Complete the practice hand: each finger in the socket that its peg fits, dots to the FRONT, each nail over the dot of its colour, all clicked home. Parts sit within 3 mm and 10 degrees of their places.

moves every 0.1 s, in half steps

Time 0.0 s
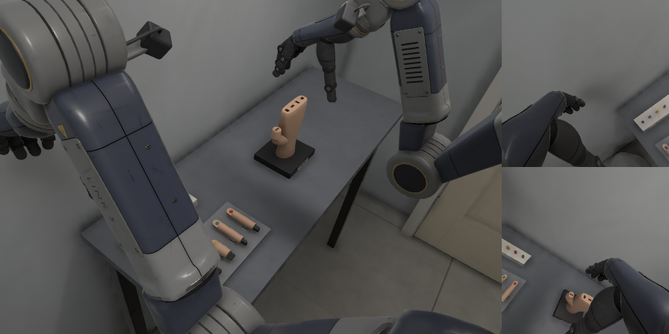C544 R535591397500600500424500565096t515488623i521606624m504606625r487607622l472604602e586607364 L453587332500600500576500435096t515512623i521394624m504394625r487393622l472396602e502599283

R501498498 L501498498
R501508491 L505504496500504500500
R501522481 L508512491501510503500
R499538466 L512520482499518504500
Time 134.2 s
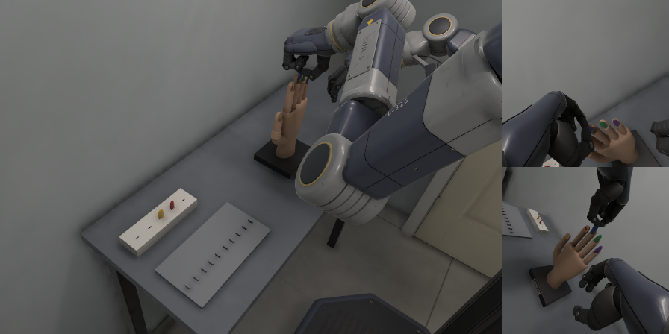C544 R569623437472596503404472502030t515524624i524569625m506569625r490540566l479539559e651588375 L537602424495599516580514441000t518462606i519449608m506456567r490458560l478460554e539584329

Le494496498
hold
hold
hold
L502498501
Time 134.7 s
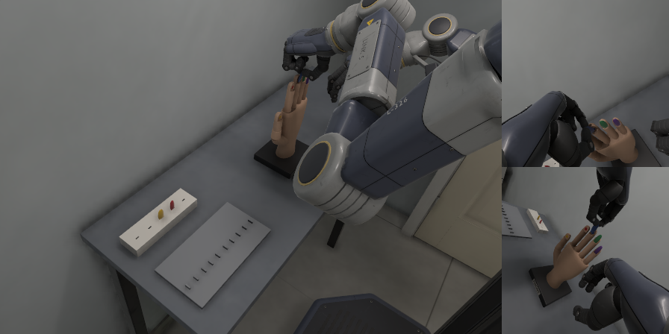C544 R569623437472596503404472502030t515524624i524569625m506569625r490540566l479539559e651588375 L537602423495599516580514441000t518462606i519449608m506456568r490458560l478459554e538583329

L502500501500502500500
hold
hold
hold
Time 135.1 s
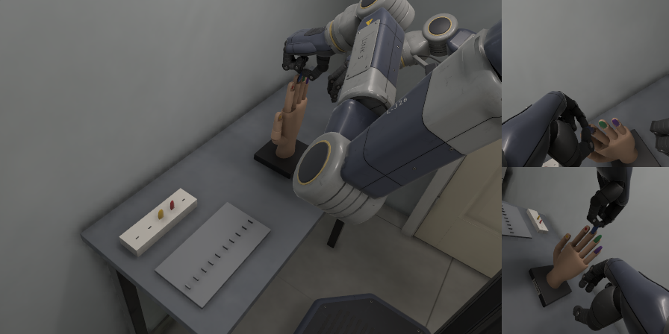C544 R569623437472596503404472502030t515524624i524569625m506569625r490540566l479539559e651588375 L537603424495599516579514441000t518462606i519449608m506456568r490458560l478459554e538583329

L500500500502506501500
L499500502502510501500
L499504502500508500500
L501508498
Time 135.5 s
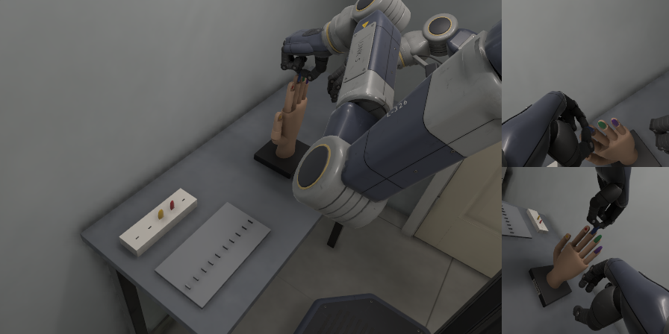C544 R569623437472596503404472502030t515524624i524569625m506569625r490540566l479539559e651588375 L537603425495599516576514437000t518462606i519449608m506456568r490458560l478459554e538583328

L502506497502496501500
L501504498502488501500
L503504500501486498500
L503504500501488498500
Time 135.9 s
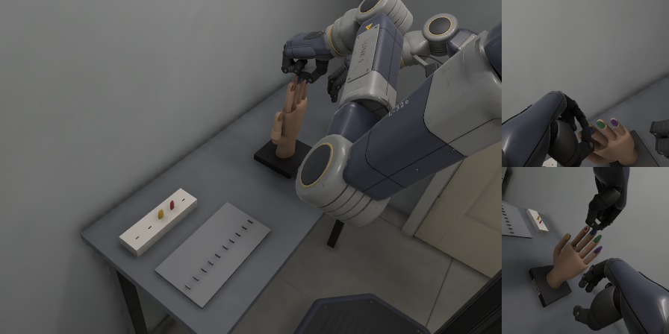C544 R569623437472596503404472502030t515524624i524569625m506569625r490540566l479539559e651588375 L537604425494598517581514443000t518462606i519449608m506456568r490458560l478459554e539584329

L501502498500492500500
hold
hold
L501500496
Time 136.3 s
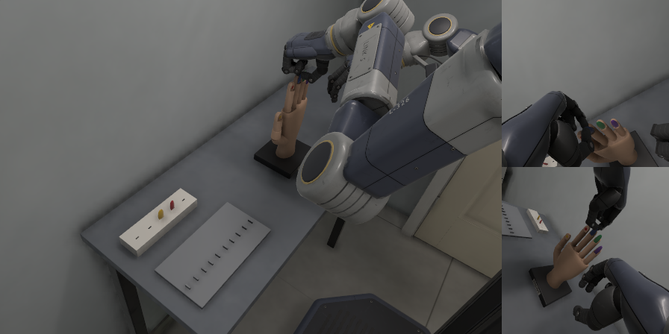C544 R569623437472596503404472502030t515524624i524569625m506569625r490540566l479539559e651588375 L537604425494598517582515445000t518463606i519449608m506456568r490458560l478459554e539583330

Lt500499500i500501500
Lt500501500i500499500
L501498498t500502500i500498500
Lt500504500i499496500
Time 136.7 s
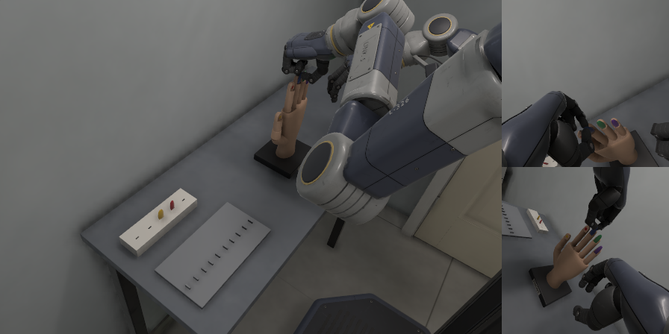C544 R569623437472596503404472502030t515524624i524569625m506569625r490540566l479539559e651588375 L537604424494598517582514445000t518464606i519447608m506456568r490458560l478459554e539583330

L501494498t500505500i499495500
L501488498t500506500i499490500m500500502r500500502l500500502
L501482498t500502500i499492500m500501503r500502503
L506482495m500501504r500501504
